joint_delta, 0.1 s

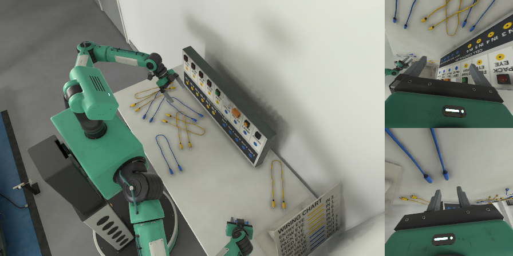R joints 123 124 -143 115 96 -48 -55, 361 -504 862, 48 42 -77, -66 75 0, 40. L joints 76 61 -77 120 94 -55 -14, 534 158 1067, 22 -60 -77, 94 34 0, 110. Torso joints 687. Base. Camera -26 -627 2127, 37 43 -82, 77 -64 0

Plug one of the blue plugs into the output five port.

R512503489493499496492497 L501500500500501499500500 B500500500
